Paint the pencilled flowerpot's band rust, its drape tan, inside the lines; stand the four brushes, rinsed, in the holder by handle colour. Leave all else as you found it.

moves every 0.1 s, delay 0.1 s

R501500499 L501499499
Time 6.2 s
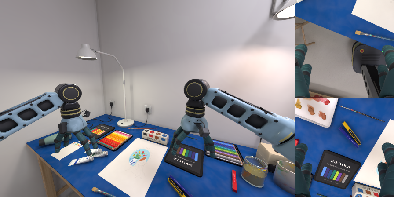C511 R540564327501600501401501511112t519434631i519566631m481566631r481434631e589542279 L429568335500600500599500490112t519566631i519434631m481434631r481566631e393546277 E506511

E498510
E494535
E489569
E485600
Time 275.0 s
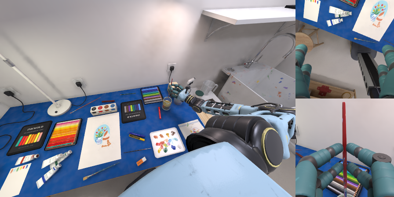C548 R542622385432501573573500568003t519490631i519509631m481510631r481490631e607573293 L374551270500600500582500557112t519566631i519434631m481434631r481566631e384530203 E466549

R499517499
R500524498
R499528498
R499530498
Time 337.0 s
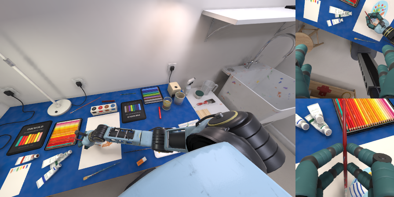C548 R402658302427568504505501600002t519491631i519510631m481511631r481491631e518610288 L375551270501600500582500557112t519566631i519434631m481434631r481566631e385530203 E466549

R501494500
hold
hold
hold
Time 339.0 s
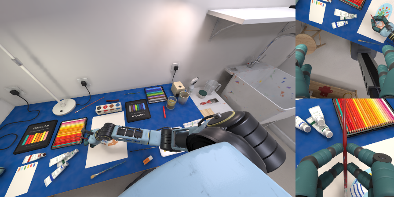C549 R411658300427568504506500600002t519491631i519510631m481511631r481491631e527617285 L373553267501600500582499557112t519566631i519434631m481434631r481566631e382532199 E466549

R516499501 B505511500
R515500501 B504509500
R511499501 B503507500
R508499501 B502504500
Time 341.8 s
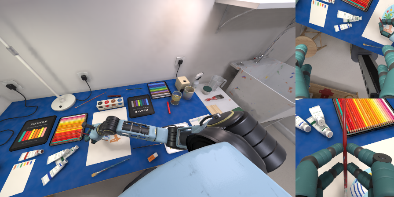C549 R418638304427568504506501600002t519491631i519510631m481511631r481491631e534611291 L375548270501600500582500557112t519566631i519434631m481434631r481566631e384526202 E466549

R502500500
R503500500
R504502501
R505503502
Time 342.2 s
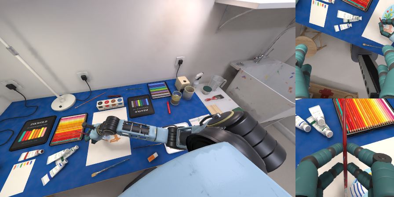C549 R419638304427568504506501600002t519491631i519510631m481511631r481491631e535611291 L375548270501600500582500557112t519566631i519434631m481434631r481566631e385526202 E466549

R505504502
R505504502
R504503501
R504503500
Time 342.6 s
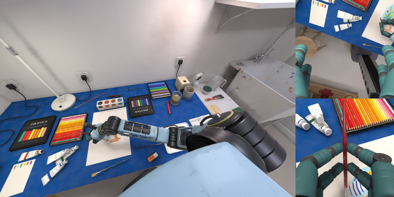C549 R420639304427568504506501600002t519491631i519510631m481511631r481491631e536612291 L375548270501600500582500557112t519566631i519434631m481434631r481566631e384526202 E466549

R503502500
R503502500
R502502500
R501503500
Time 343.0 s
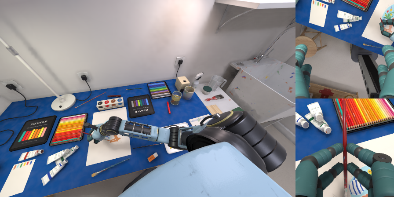C549 R420640305427568504506500600002t519491631i519510631m481511631r481491631e537612291 L375548270501600500582500557112t519566631i519434631m481434631r481566631e384526202 E466549

hold
hold
hold
R500499499
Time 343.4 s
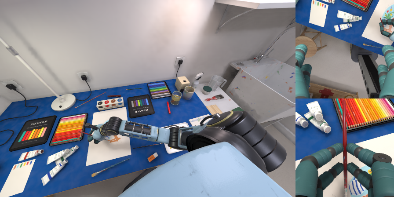C549 R420641305427568504506501600002t519491631i519510631m481511631r481491631e537612290 L375548269501600500582500557112t519566631i519434631m481434631r481566631e384527202 E466549

R499499499
R498500498
hold
R499500498
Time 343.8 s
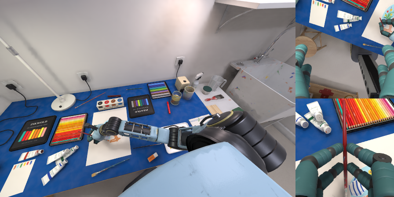C549 R420641304427568504506501600002t519491632i519510631m481511631r481491631e536612290 L375548270501600500582500557112t519566631i519434631m481434631r481566631e384527202 E466549

R499499498
hold
hold
hold
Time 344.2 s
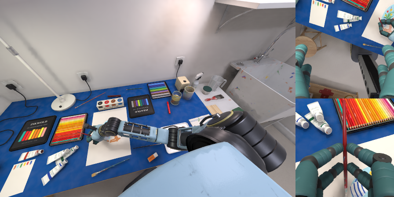C549 R419641304427568504506501600002t519491632i519510631m481511631r481491631e535612290 L375548270501600500582500557112t519566631i519434631m481434631r481566631e384527202 E466549

hold
R501499498
R501499497
R502500496
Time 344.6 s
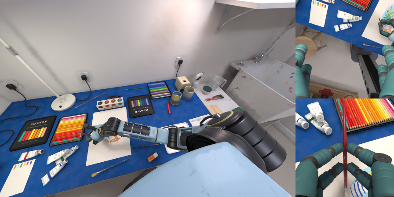C549 R419641304427568504506500600002t519491632i519510631m481511631r481491631e535612290 L375548270501600500582500557112t519566631i519434631m481434631r481566631e384526202 E466549

R502500496
R502500496
hold
R502500498
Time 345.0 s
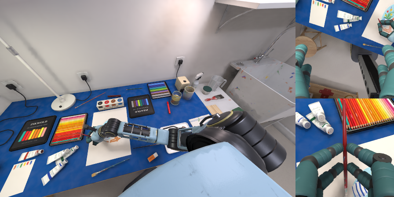C549 R419641302427568504506500600002t519491632i519510631m481511631r481491631e536612289 L375548270501600500582500557112t519566631i519434631m481434631r481566631e384526202 E466549

hold
Rr500506498
R501499499
hold
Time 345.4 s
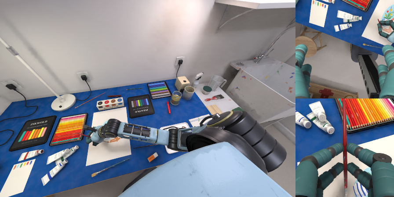C549 R419641302427568504506501600002t519491632i519510631m481511631r481491631e536612289 L375548270501600500582500557112t519566631i519434631m481434631r481566631e384526202 E466549

hold
hold
hold
R502500499
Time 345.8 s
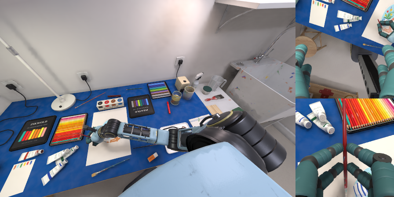C549 R419641302427568504506501600002t519491632i519510631m481511631r481491631e536612289 L375548270501600500582500557112t519566631i519434631m481434631r481566631e384527202 E466549

R502500498
R502501497
R501501496
R501501496
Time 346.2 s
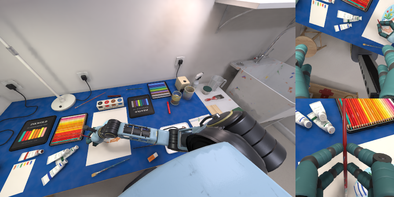C549 R419641301427568504506501600002t519491632i519510631m481510631r481491631e536612288 L375548270501600500582500557112t519566631i519434631m481434631r481566631e384526202 E466549

R501500496
hold
hold
hold
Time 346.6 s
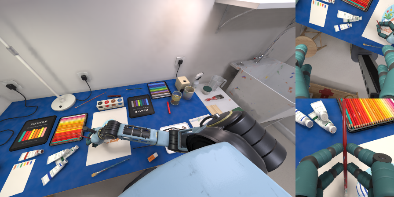C549 R419642300427568504506500600002t519491632i519510631m481511631r481491631e536612288 L375548270501600500582500557112t519566631i519434631m481434631r481566631e384527202 E466549

hold
R502499500
R503499500
R505500501
